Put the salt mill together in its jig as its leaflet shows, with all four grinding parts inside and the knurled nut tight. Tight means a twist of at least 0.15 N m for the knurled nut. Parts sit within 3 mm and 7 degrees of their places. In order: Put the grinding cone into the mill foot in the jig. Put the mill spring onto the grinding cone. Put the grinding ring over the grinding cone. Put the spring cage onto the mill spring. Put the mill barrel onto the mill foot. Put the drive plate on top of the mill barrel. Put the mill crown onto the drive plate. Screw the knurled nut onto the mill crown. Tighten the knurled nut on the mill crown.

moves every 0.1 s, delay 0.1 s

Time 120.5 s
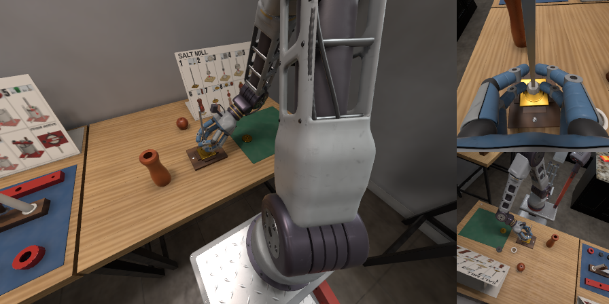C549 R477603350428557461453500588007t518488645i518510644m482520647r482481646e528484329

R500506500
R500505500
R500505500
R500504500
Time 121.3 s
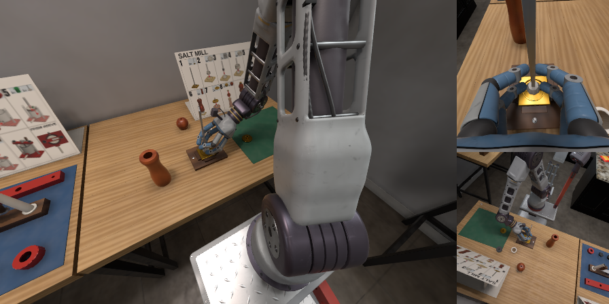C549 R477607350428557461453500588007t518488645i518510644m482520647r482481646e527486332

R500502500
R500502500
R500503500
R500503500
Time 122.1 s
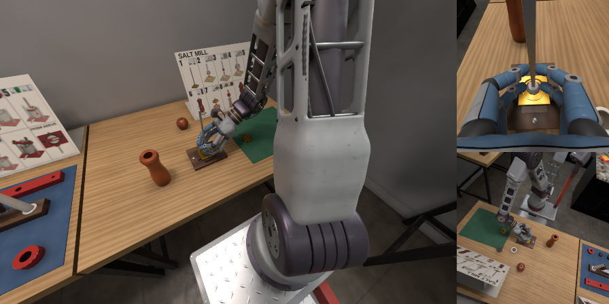C549 R477608350428557461453500588007t518487645i518510644m482520646r482481646e527487333

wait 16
Rt500499501i500501501m500493498r500507498
Rt500494501i500506502m500498499r500502499
Rt500489502i500512503m500504500r500496500
Rt500489501i500514502m500506500r500493500
Ri500510501m500506501r500493501
Rm500506501r500493501
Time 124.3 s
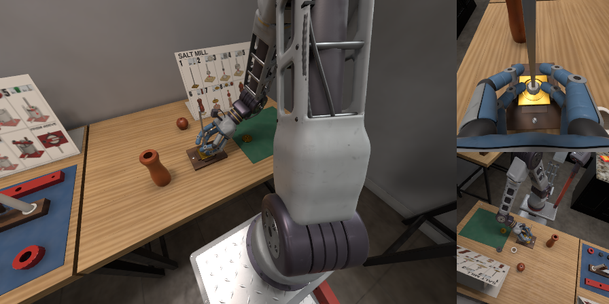C549 R477607350428557461453500588030t518476647i518523647m482522646r482479646e527487333

Rm500506501
Rm500507501r500499500
Rr500501500
Rm500507501
Rm500508501
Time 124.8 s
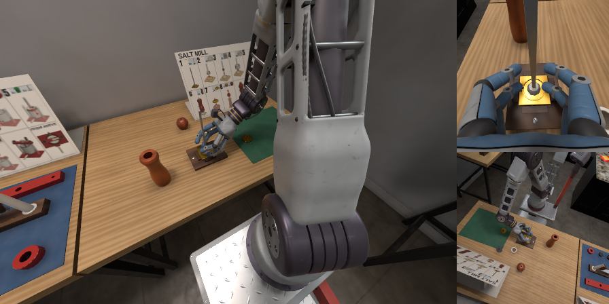C549 R477607350428557461453500588035t518475646i518526647m482523646r482473647e527487333

hold
Rm500504501
Rm500498500
R502498501m500496500
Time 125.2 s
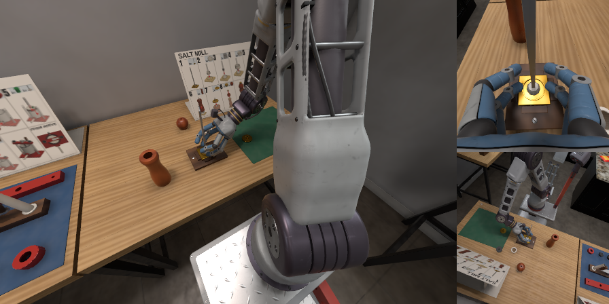C549 R477608350428557461453500588035t518475646i518526647m482530647r482474647e527487333

R503495502
R505493503
R507492504
R511490506
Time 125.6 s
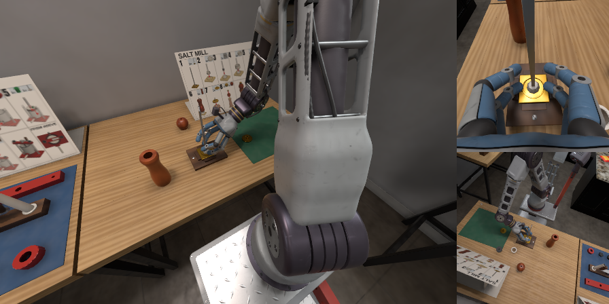C549 R478606351428557461453500588035t518475646i518526647m482526647r482474647e528486332

R514489508
R516490509
R517492509
R515494508
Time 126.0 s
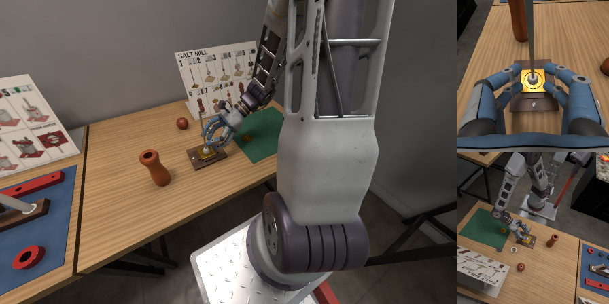C549 R485601354428558461453500588035t518475646i518526647m482526647r482474647e532484330

R514495507
R511497506
R509499505
hold
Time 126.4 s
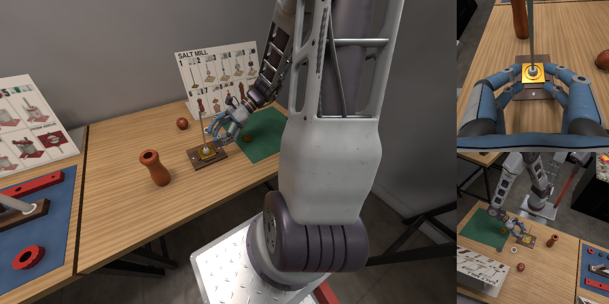C549 R490600357428557461453500588035t518475646i518526647m482526647r482474647e535484330

hold
hold
R505499500
R511498501m500499500
R518496502
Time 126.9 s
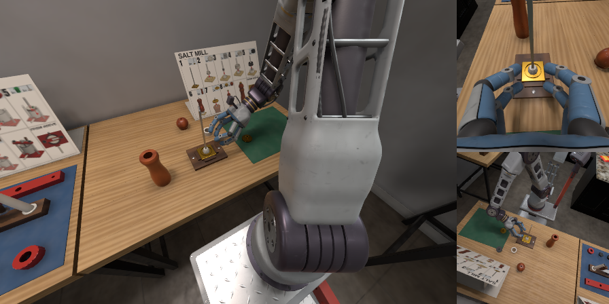C549 R491600357428557461453500588035t518475646i518526647m482526647r482474647e536484330

R523494502500499500500i500499500m500498500r500502500
R529493502m500499500r500501500
R534493503
R537494504t500501500
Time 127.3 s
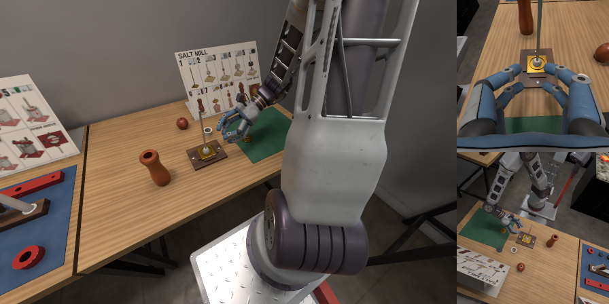C549 R501597358428557461452500588034t518475646i518525647m482525647r482475647e542484329

R537494504i500499500r500501500
R537495504
R536495503t500501500m500499500
R536496504
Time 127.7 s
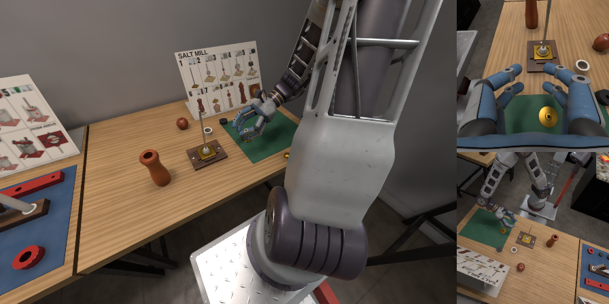C549 R514595360428557461452500588033t518476646i518525647m482525647r482476647e547484328

R536497504i500499500r500501500
R536498504
R536498504t500501500i500499500m500499500
R536499504
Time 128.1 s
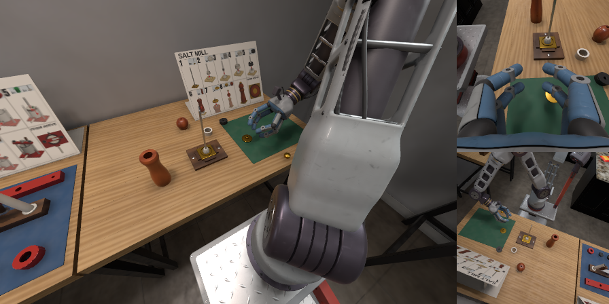C549 R529594361428557461452500588031t518476646i518524647m482524647r482476647e555485328

R537500505500499500500i500499500m500499500r500501500
R536500504
R536501504m500499500
R536500504
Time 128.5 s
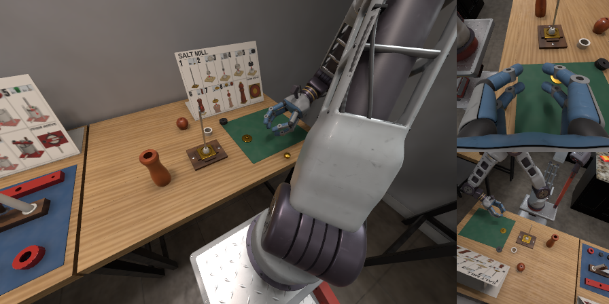C549 R546593363428557460452500588029t518477646i518523647m482523647r482477647e564489330

R537501505t500501500i500499500
R536501504t500503500i500495499m500495499r500505499
R536504504t500501500i500499500m500499500r500501500
R536505504i500501500m500501500
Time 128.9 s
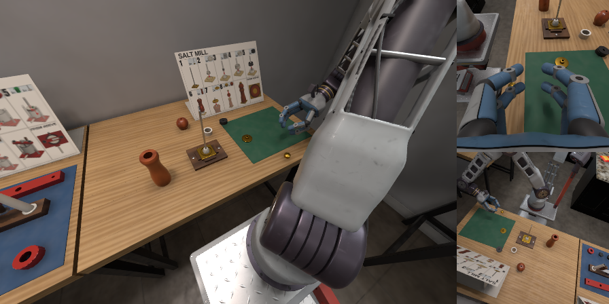C549 R560594365428557460452500587025t518479646i518520646m482520646r482480646e572493331

R536507504i500501500m500501500
R535508505
R535510505
R535511505
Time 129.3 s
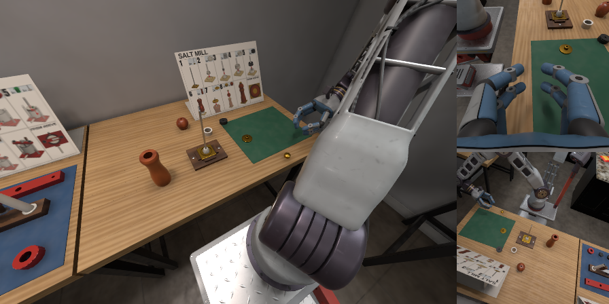C549 R575597367428557460452500587027t518478646i518521646m482521646r482479647e580500334

R536511504t500501500
R536512504t500503499i500496499m500495499r500505499
R535512504t500501500i500500501m500499500r500501500
R530513504m500501500r500499500
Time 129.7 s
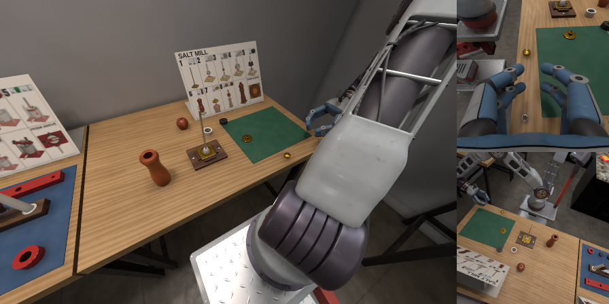C549 R588600369428557460452500588025t518480646i518520646m482520646r482480646e587506335

R525511503t500499501i500501501m500502501
R519508502
R514505502
R507504501
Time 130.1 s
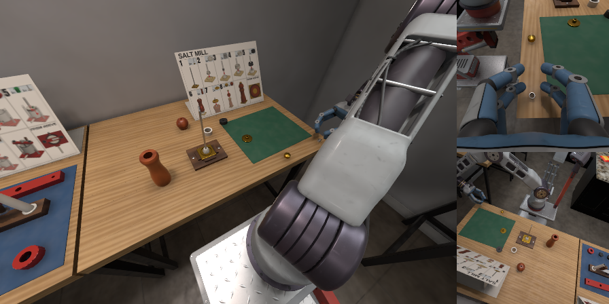C549 R598605370428557460451500587025t518479647i518521647m482521647r482479646e593514337

hold
R500500500
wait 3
R499501501
R499502501
